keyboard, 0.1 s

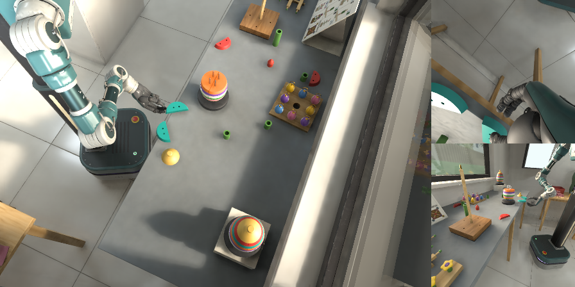R -183 1254 676, 95 4 -32, -4 100 2, 32, tips 15 24 124, 24 70 125, 6 70 125, -10 40 66, -21 39 60. Base. Camera 2061, 3 93 38, 100 -4 0

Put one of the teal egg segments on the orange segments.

> d2 x1
